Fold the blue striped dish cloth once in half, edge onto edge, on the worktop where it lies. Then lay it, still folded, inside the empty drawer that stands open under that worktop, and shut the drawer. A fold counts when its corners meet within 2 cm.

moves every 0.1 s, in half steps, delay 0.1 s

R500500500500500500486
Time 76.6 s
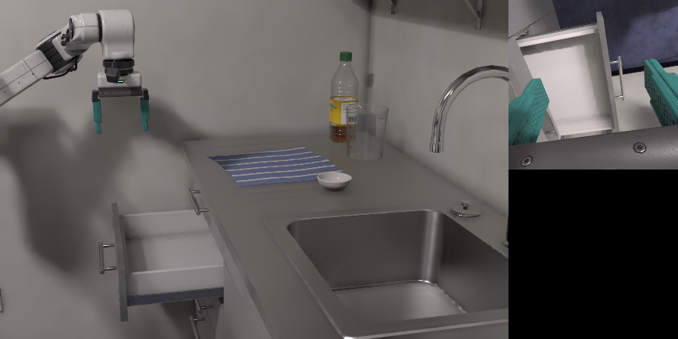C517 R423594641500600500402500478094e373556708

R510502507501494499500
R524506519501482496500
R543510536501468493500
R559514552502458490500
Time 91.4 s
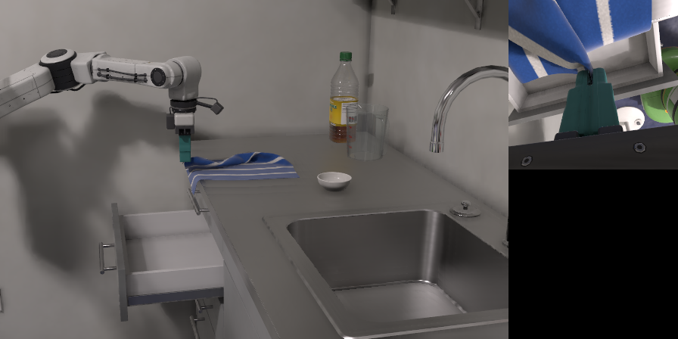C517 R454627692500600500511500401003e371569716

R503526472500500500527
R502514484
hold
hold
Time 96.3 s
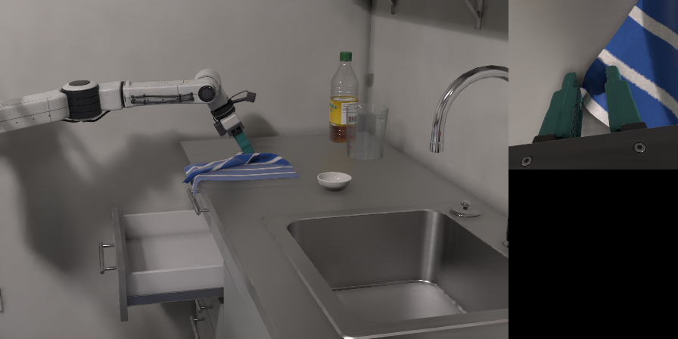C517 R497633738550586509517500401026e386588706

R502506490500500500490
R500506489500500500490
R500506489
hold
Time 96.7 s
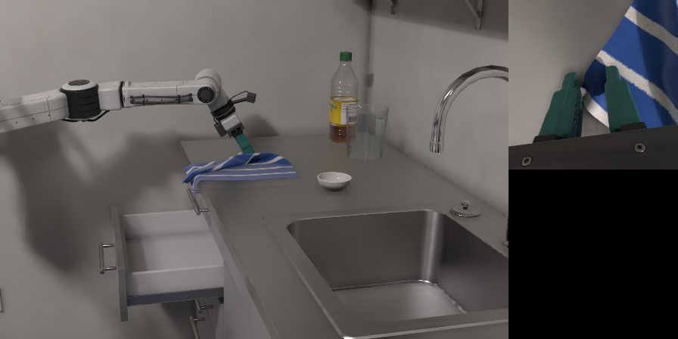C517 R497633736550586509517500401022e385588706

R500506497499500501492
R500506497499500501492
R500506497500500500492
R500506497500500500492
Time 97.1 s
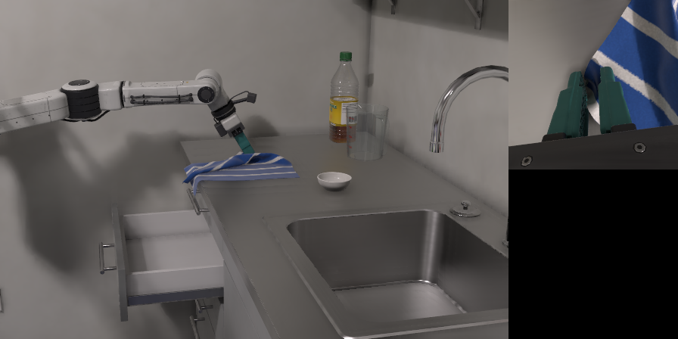C517 R497633735549586508517500401016e385588706

hold
R500506497499500501495
hold
hold
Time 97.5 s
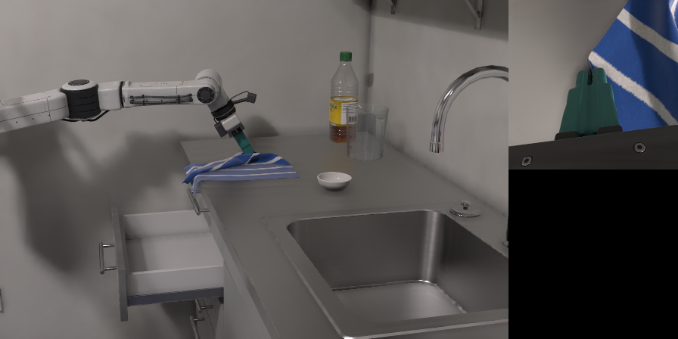C517 R497633735550586508517500401003e385588707

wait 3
R500506497
hold
hold
R504488490
R509470480
R515454466500496500500
R517448458501492499500
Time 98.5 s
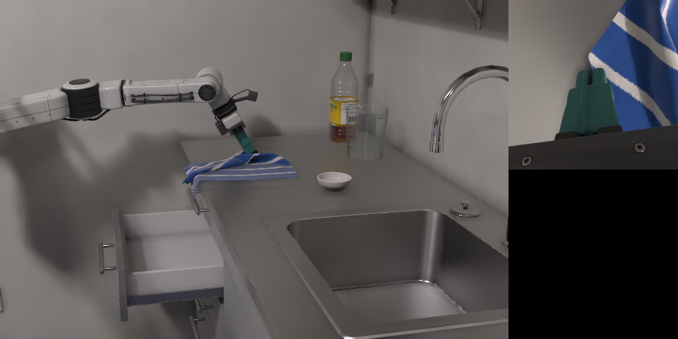C517 R498630733549587508517500401003e386586705

R523452447500488497500
R526456441499486496500
R528460437497486497500
R525460439500486497500
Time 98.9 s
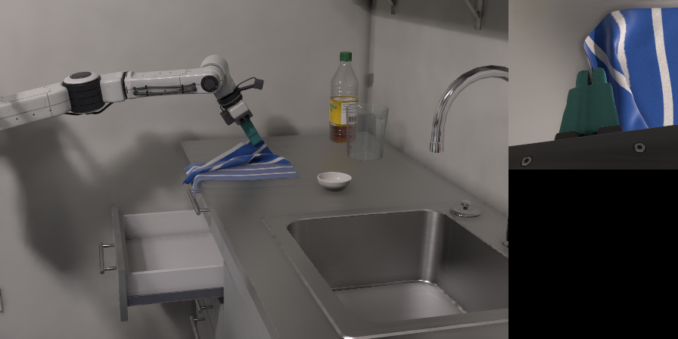C517 R503620723550586512525499403003e389581699

R522468451500490497500
R516478465500492497500
R507488482
hold
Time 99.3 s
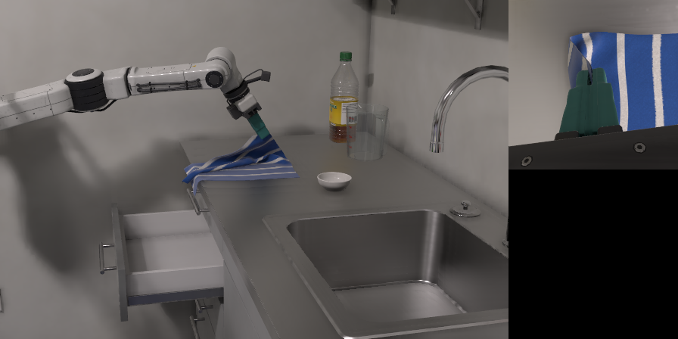C517 R507614712551585515532498405003e394578690

hold
hold
hold
hold
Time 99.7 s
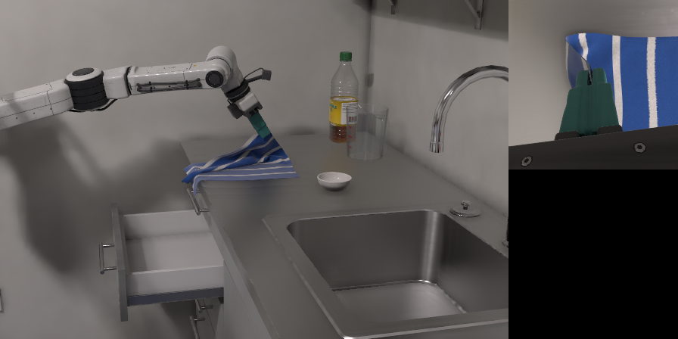C517 R507613712551585516533498406003e394578690

hold
hold
R510510487497498497500
R520522472494496491500
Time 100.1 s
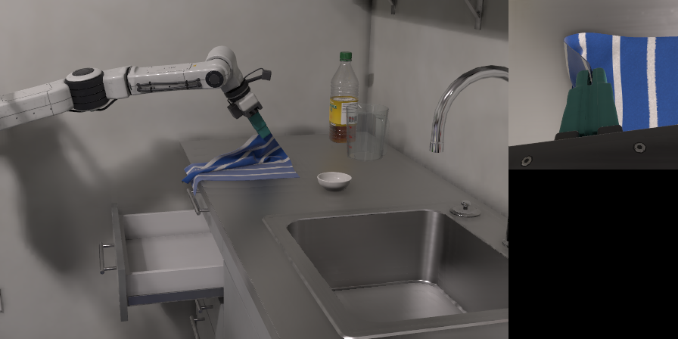C517 R507613712551585516533498406003e394578690

R530530459493494487500
R532532455492492486500
R535536452490494484500
R535536452490494484500
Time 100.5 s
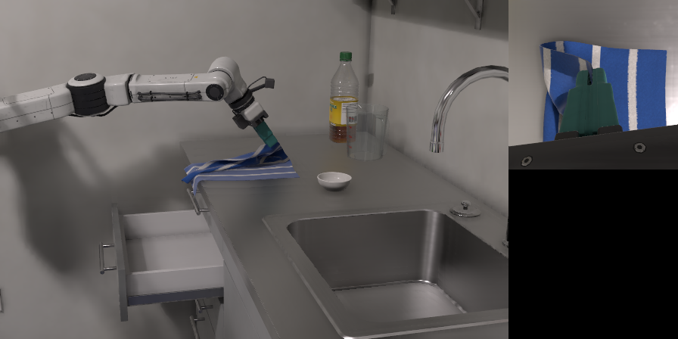C517 R513619704556581514536491407003e395582690

R533536454490494484500
R532532452492494486500
R526530464493494487500
R522522471494496489515
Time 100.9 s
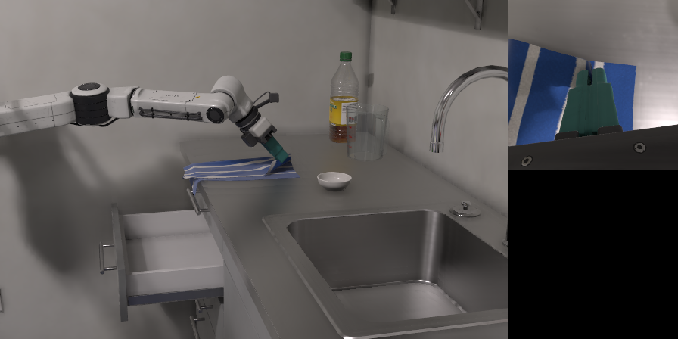C517 R520626695564576512539481410003e396588688

R512512483
hold
hold
hold
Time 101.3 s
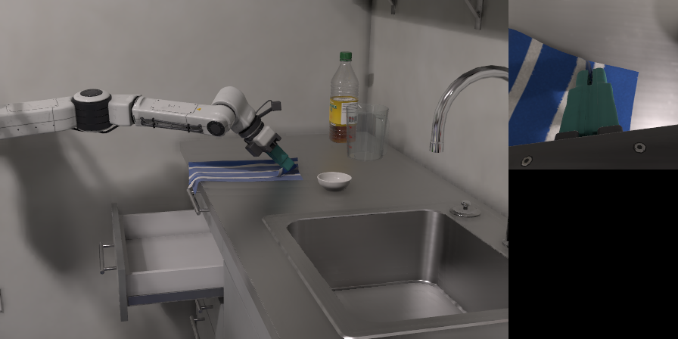C517 R523629690568573511540477411003e397591686

hold
hold
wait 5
R503500497499500499500
R511500486499500496500
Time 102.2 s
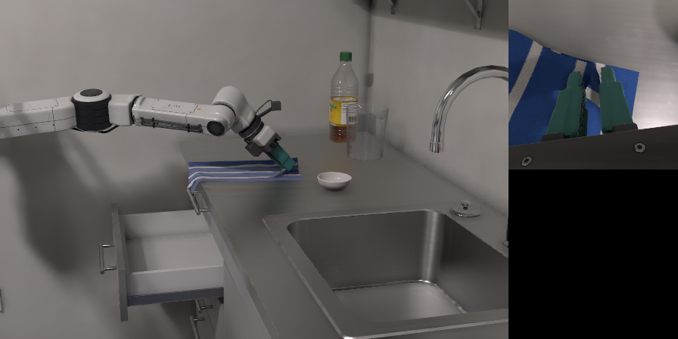C517 R523629691568573511539476411018e397591687

R522502473499500490506
R527500465499502487500
R530500462499502484500
R532498461500500486500
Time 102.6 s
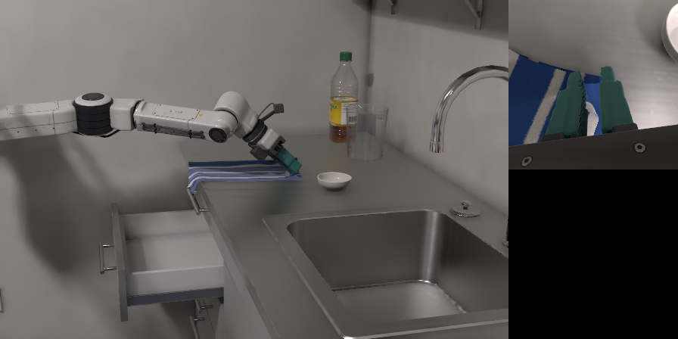C517 R528629685573568510537473411020e398593683

R529498464500500489500
R524494465499502493500
R517486472499500496500
R496460479501502499500
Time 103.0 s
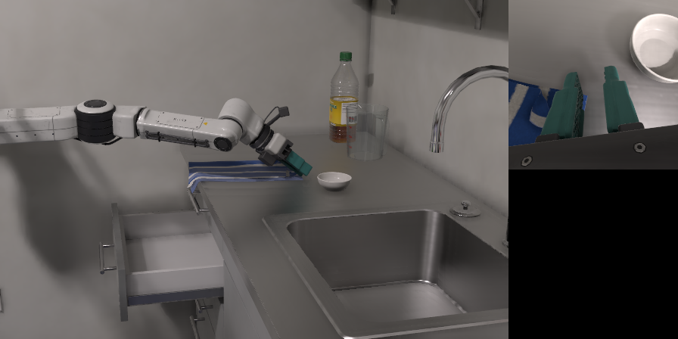C517 R533629678578562509534470411024e401595674

R472438491504504501526
R448446509517514512500
R435470511529528522500
R430490518535536527500
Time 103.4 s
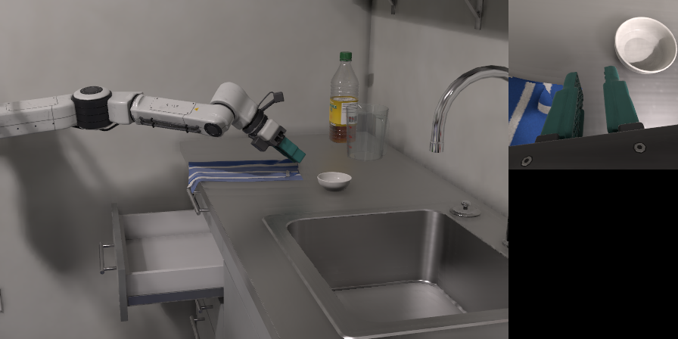C517 R527619676575565509529479407024e398588683

R432502519535538530500
R432506519534540529500
R432506519532542530500
R432506519529544530500
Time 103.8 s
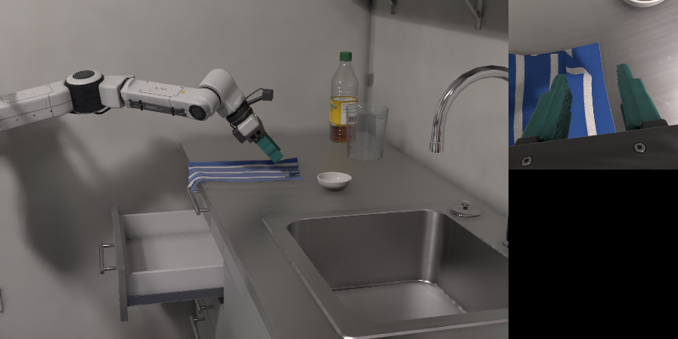C517 R512619680563577507503507400049e392580694

R433506518528546529500
R432506522527546527500
R430506520525548529500
R430504518522550529500
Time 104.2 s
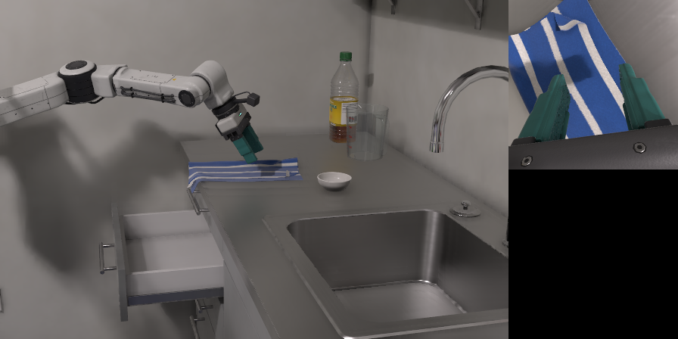C517 R499620684549587506469524408050e387575700

R433504518519550529500
R432504519519550529500
R432506519517552528500
R432504519512552527500
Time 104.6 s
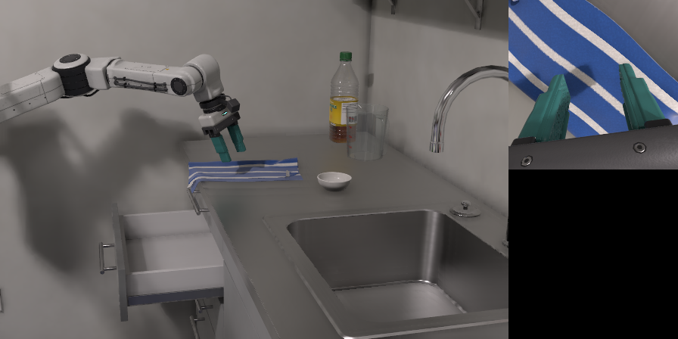C517 R485621687533594504434526430050e383571705

R432504519510552527500
R430504520510554527500
R432502519507554527500
R435502516504552524500
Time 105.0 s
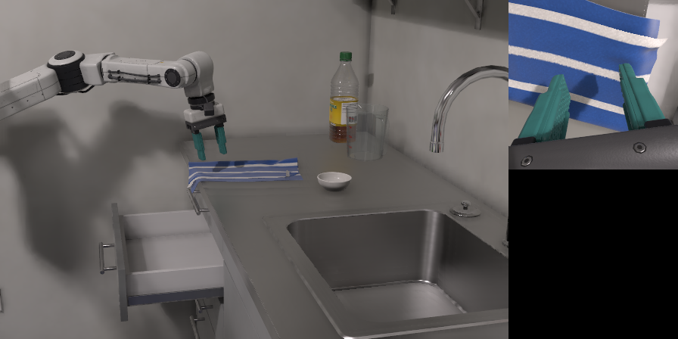C517 R471622691516599502409515462050e378570709

R440502516503546523500
R455502514501536518500
R469500508500524511500
R484500504500512506500
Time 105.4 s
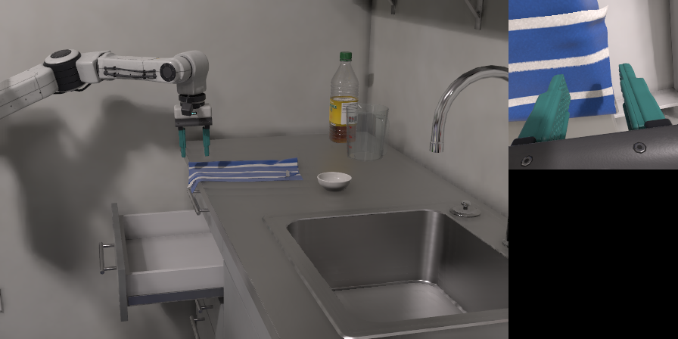C517 R460623694502600500400502491050e375569713

R496498501500504503500
hold
hold
R510502499501490496460
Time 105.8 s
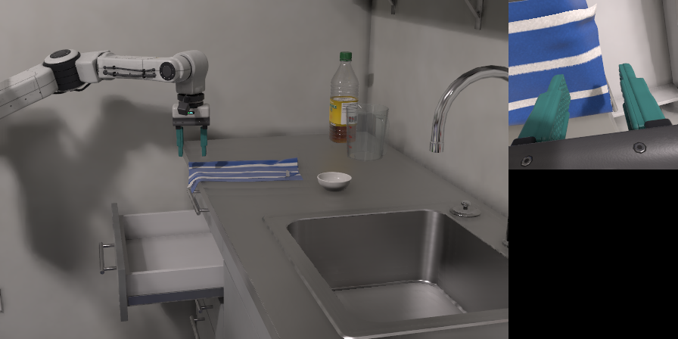C517 R459622694500600500400500495050e375569713

R523502500503478492460
R537502500503466486460
R549502502504456482500
R557504501503450477500
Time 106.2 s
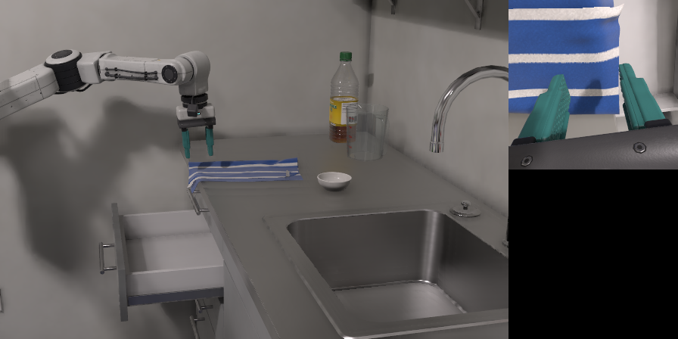C517 R464623694507600503403508477048e376569712

R559504498502446473460
R559502501500446472465
R559502501498448472500
R559502501495448472500
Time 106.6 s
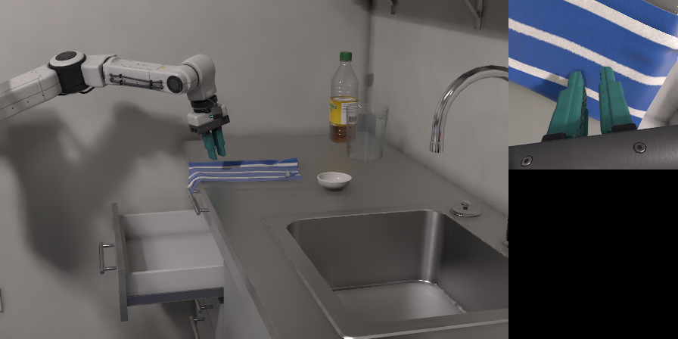C517 R477624695523597510422524442012e379570709

R559504501493448470500
R561502499490450470500
R559502501489450469500
R559502501486452469500
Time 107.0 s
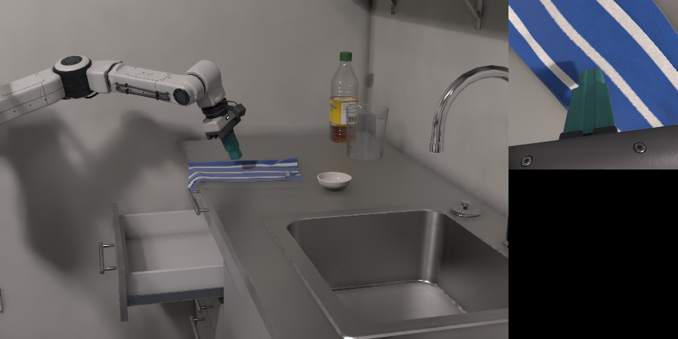C517 R490624695538591516455533417000e383572705

R559502501485452467500
R559502501483454466500
R558502499482454464500
R558500499481456466500
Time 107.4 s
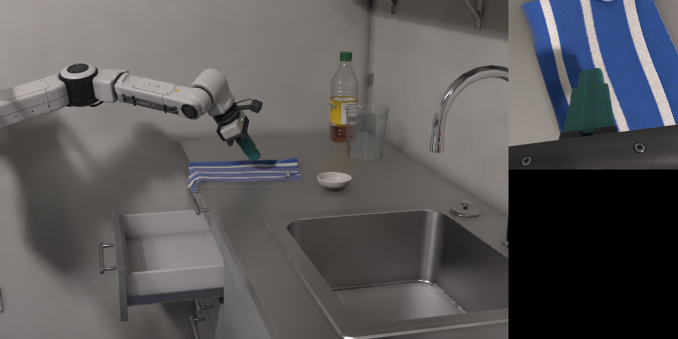C517 R502625695552583522494529404000e387577701

R558500499478458466500
R555500499478462466500
R548502501479466467500
R537500500483474474500
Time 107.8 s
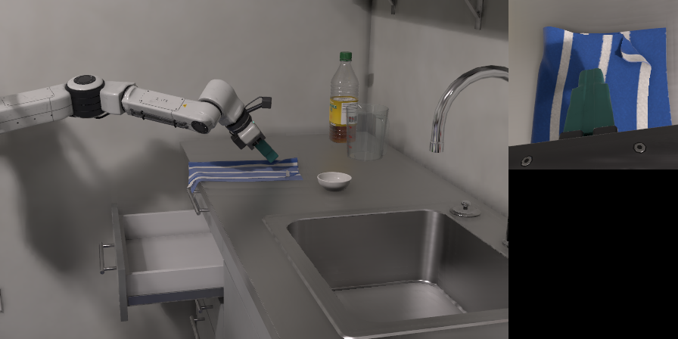C517 R514625695564572527528511405000e392584696

R525500500487484481500
R514498500493492490500
hold
hold
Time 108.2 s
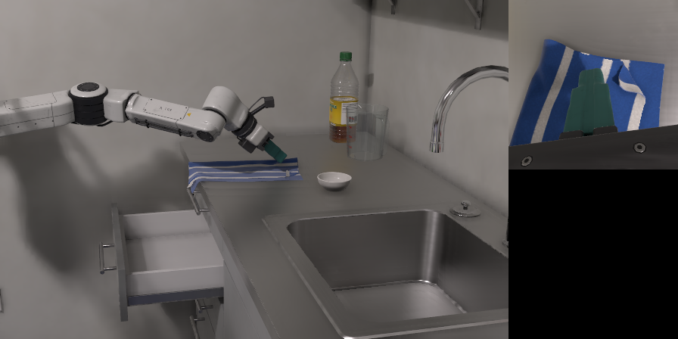C517 R519625696568567528539499408000e394588693

R500500500
R500502500
R500512500
R501522499
R503526497
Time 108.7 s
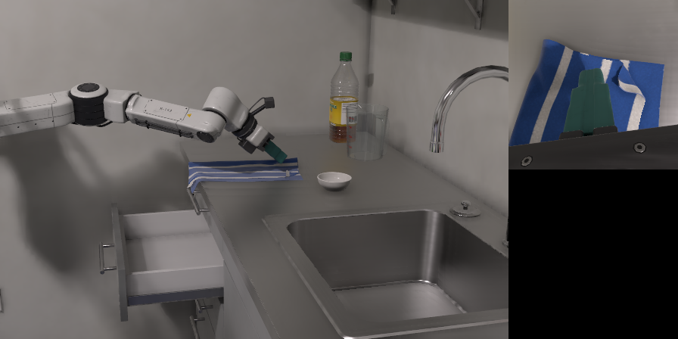C517 R519626695568567528539500408000e394588693

R503522494
R504514493
R506506492
R510500490
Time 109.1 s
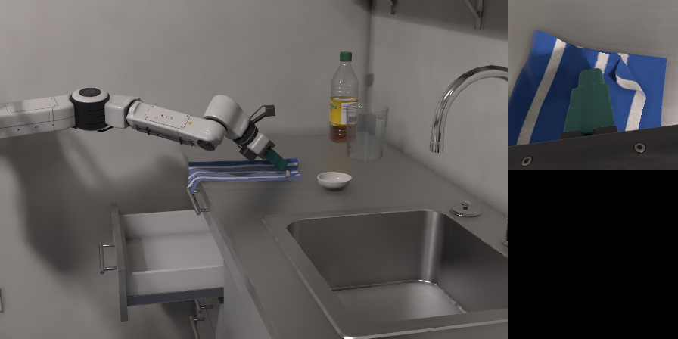C517 R519631695568567528539500408000e394591692

R510498490
R510494487
R510490487
R513490487
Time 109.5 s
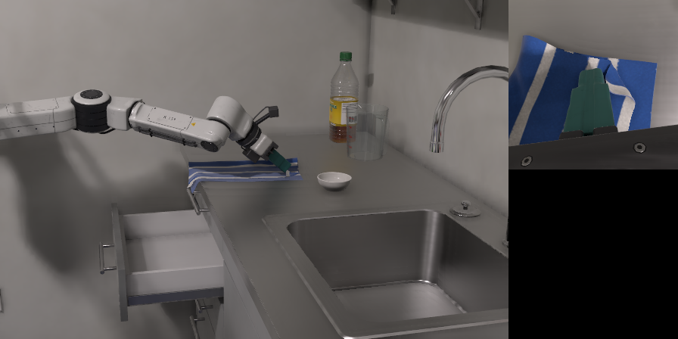C517 R522630692568567528539500408000e396592688

R514492483
R514498483
R514504483
R514510486
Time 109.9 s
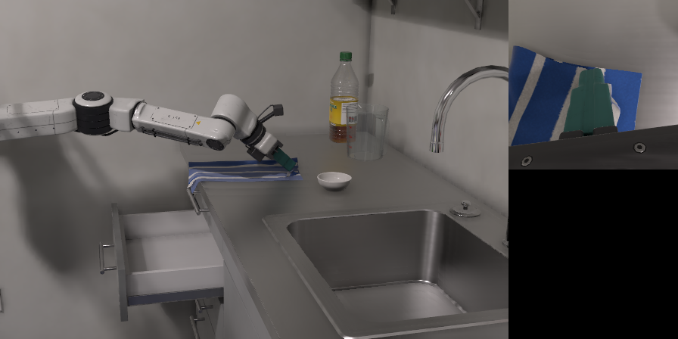C517 R525629689568567528539499408000e399592682

R513510485
R511508486
R510506490
R507502493
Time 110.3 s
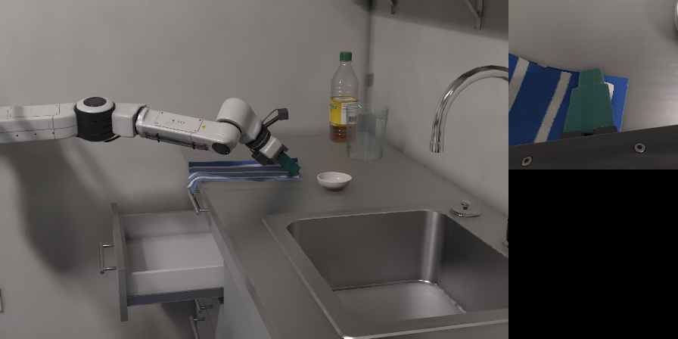C517 R527631686568567528539500408000e401594674

R506498492
R503486494
R497474494
R480462497
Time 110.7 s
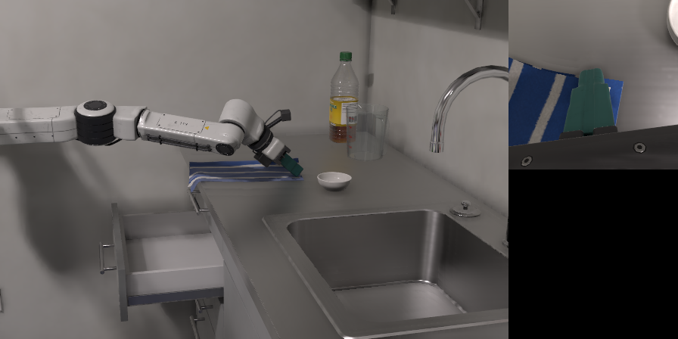C517 R529631685568567528538500408000e403595670

R466462497
R463466500
R472476497
R484486498500500500500
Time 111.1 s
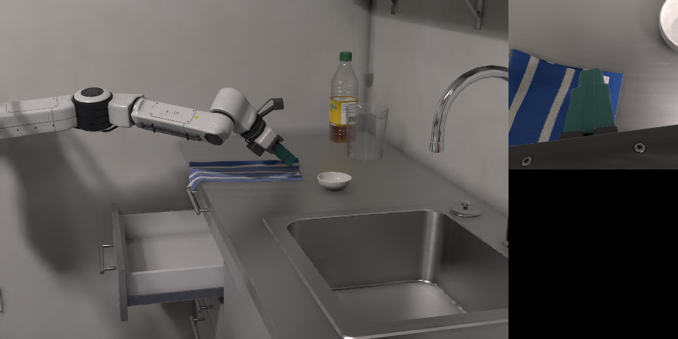C517 R523623684568567528539500408000e398588683

hold
hold
hold
R493502504504506507540
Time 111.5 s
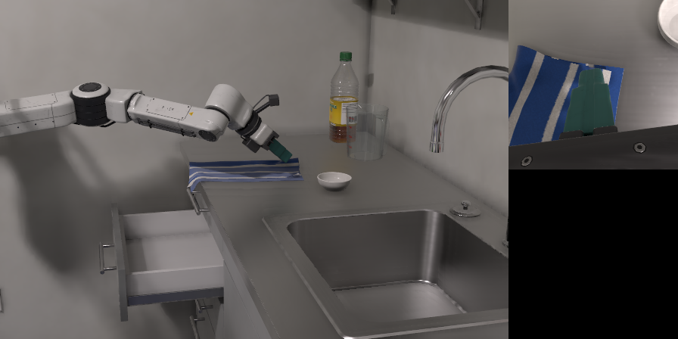C517 R521621684568567529539500408000e397587685

R483502511511514514540
R471502519517524523540
R462504526521532530540
R459502529524538533540
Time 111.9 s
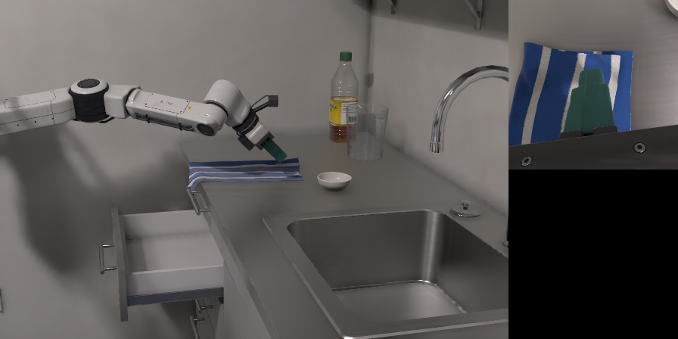C517 R517622687563573526526512404000e396585688

R457504531522542534540
R456502529521544536540
R454504531519544534540
R454504531518546533540
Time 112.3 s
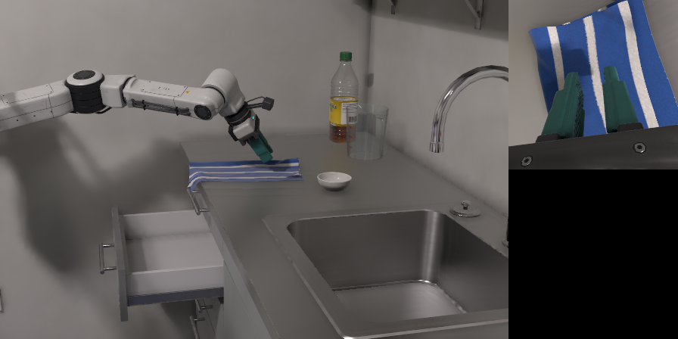C517 R508623693551583521491530405027e393580692

R454504531515548533540
R454502531514548531540
R454502531512548530540
R454502531510550530500
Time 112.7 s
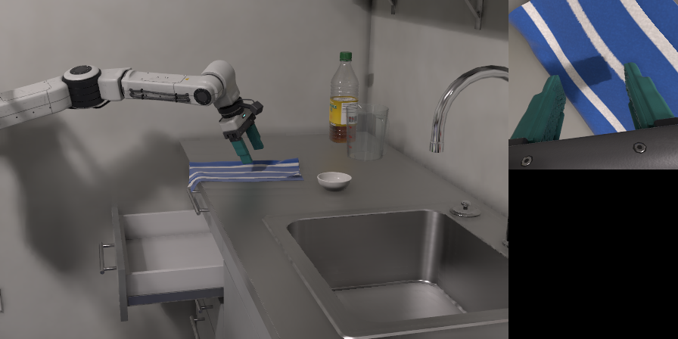C517 R498624699537591516452533419063e390577696

R456502529508552531500
R454504528507552530500
R454502528504552527500
R453502532501552527500
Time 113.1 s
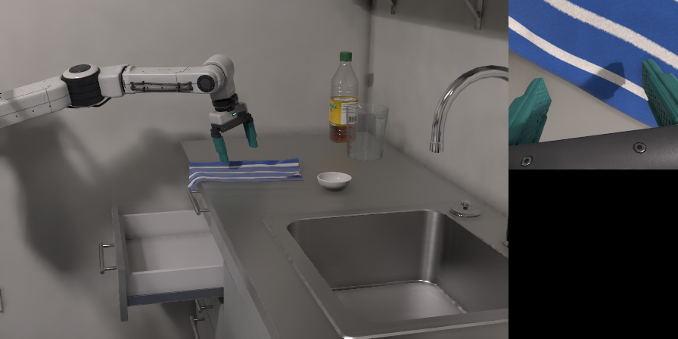C517 R488625705522597509420523445090e390577696

R454502531500552525500
R456502526498552524500
R459504526496548521500
R469514519496538516500
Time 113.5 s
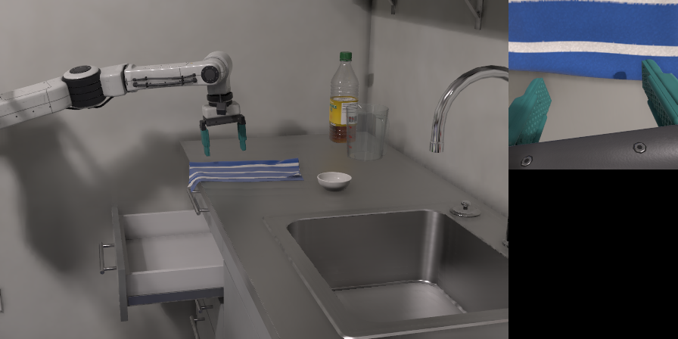C517 R479625712507600503402507479090e391577695

R477526514497526511500
R489532506
R496534501500504503500
R499524499
